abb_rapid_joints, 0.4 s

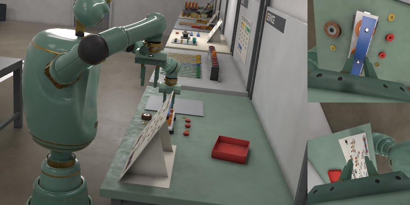R joints 139 52 -103 113 -101 123 -70, 384 -237 378, 0 0 -100, -100 4 0, 36. L joints 101 68 -109 103 114 -89 -30, 450 387 104, 0 0 -100, 100 -2 0, 30. Torso joints 346. Base. Camera 490 -1731 769, -5 95 -30, 99 8 9
T_ROB_R: MoveAbsJ [139.2,52.1,-103.4,113.1,-101.0,123.0,-70.0], vmax, fine, tool0;
T_ROB_R: g_MoveTo 35.7;
T_ROB_L: MoveAbsJ [101.0,68.0,-109.0,102.7,114.5,-89.2,-30.2], vmax, fine, tool0;
T_ROB_L: g_MoveTo 29.5;
Set_torso [346.2];
Set_base [0.0,0.0,0.0];

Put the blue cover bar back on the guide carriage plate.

T_ROB_R: MoveAbsJ [139.2,52.2,-103.4,113.2,-101.0,123.0,-70.0], vmax, fine, tool0;
T_ROB_L: MoveAbsJ [100.0,68.0,-109.0,102.6,113.5,-88.2,-30.5], vmax, fine, tool0;
T_ROB_L: g_MoveTo 15.6;
